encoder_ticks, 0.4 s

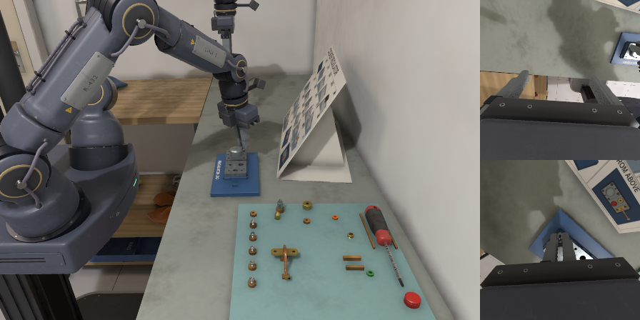R joints -39 57 3 77 -21 49 9, 471 158 914, 12 15 -98, 71 -71 -2, 8. L joints 12 11 -5 80 -18 83 -16, 424 416 1102, 0 0 -100, 0 -100 0, 110. Torso joints 505. Base. Camera 498 -761 1350, -4 88 -47, 100 2 -4
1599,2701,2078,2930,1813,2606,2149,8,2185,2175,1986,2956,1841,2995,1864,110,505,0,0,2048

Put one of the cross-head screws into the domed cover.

1599,2707,2075,2937,1811,2593,2152,0,2185,2175,1986,2956,1841,2995,1864,110,505,0,0,2048
